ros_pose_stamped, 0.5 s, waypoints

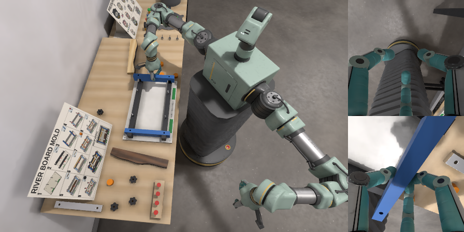R 295 -356 103, 2 3 -100, -63 -78 -4, 15, tips 0 -26 146, 6 9 141, -3 9 143. L 314 460 166, 0 0 -100, 100 0 0, 45, tips 0 31 147, 26 -15 146, -26 -15 146. Base. Camera 564 320 1002, -22 -37 -90, -84 54 -1
right_pose: {position: {x: 0.2945, y: -0.3561, z: 0.1027}, orientation: {x: -0.943, y: 0.333, z: -0.006, w: 0.018}}
right_gripper: {position: 0.0148}
right_thumb: {thumb_x: 0.0000, thumb_y: -0.0259, thumb_z: 0.1456}
right_index: {index_x: 0.0064, index_y: 0.0088, index_z: 0.1414}
right_middle: {middle_x: -0.0035, middle_y: 0.0088, middle_z: 0.1427}
left_pose: {position: {x: 0.3140, y: 0.4602, z: 0.1664}, orientation: {x: 0.708, y: 0.707, z: -0.001, w: 0.002}}
left_gripper: {position: 0.0446}
left_thumb: {thumb_x: 0.0000, thumb_y: 0.0307, thumb_z: 0.1465}
left_index: {index_x: 0.0259, index_y: -0.0153, index_z: 0.1461}
left_middle: {middle_x: -0.0261, middle_y: -0.0151, middle_z: 0.1464}
base: {forward: 0.0000, left: 0.0000, turn_left: 0.000}

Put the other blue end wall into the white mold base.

right_pose: {position: {x: 0.2924, y: -0.3573, z: 0.0958}, orientation: {x: -0.943, y: 0.333, z: -0.007, w: 0.014}}
right_gripper: {position: 0.0191}
right_thumb: {thumb_x: 0.0000, thumb_y: 0.0056, thumb_z: 0.1279}
right_index: {index_x: -0.0183, index_y: -0.0099, index_z: 0.1184}
right_middle: {middle_x: 0.0230, middle_y: -0.0129, middle_z: 0.1149}
left_pose: {position: {x: 0.3141, y: 0.4602, z: 0.1664}, orientation: {x: 0.708, y: 0.707, z: -0.001, w: 0.002}}
left_gripper: {position: 0.0449}
left_thumb: {thumb_x: 0.0000, thumb_y: 0.0315, thumb_z: 0.1466}
left_index: {index_x: 0.0260, index_y: -0.0155, index_z: 0.1461}
left_middle: {middle_x: -0.0261, middle_y: -0.0149, middle_z: 0.1464}
